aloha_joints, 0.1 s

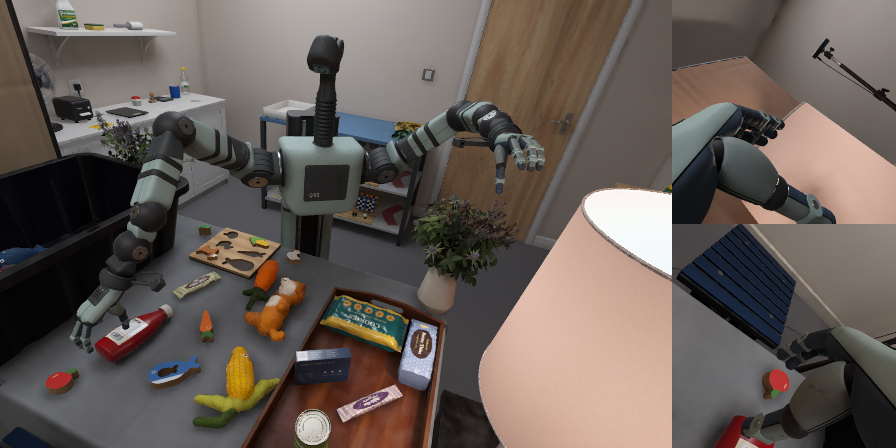R joints 145 42 -10 89 31 -1 -4, 495 -571 131, 0 0 -100, 61 -79 0, 63, tips 12 2 105, 20 77 106, 5 77 105, -8 34 55. L joints 156 41 41 87 11 -4 -47, 639 195 538, 69 -29 -66, -61 25 -75, 81, tips 13 10 103, 18 -89 104, 3 -89 105, -11 -90 102. Torso joints 642. Base. Camera 1110 -298 758, -81 28 -51, 28 96 9
[2.719, 0.718, 0.707, 1.521, 0.184, -0.065, -0.819, 1.00, 0.013, 0.010, 0.103, 0.018, -0.089, 0.104, 0.003, -0.089, 0.105, -0.011, -0.090, 0.102, 2.526, 0.735, -0.168, 1.556, 0.539, -0.017, -0.076, 0.78, 0.012, 0.002, 0.105, 0.020, 0.077, 0.106, 0.005, 0.077, 0.105, -0.008, 0.034, 0.055, 0.642, 0.000, 0.000, 0.000]

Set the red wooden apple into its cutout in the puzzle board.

[2.725, 0.723, 0.706, 1.527, 0.186, -0.065, -0.820, 1.00, 0.013, 0.010, 0.103, 0.018, -0.089, 0.104, 0.003, -0.089, 0.105, -0.011, -0.090, 0.102, 2.535, 0.735, -0.171, 1.565, 0.540, -0.012, -0.076, 0.77, 0.013, 0.002, 0.105, 0.020, 0.077, 0.106, 0.005, 0.077, 0.105, -0.009, 0.034, 0.055, 0.642, 0.016, -0.017, 0.019]
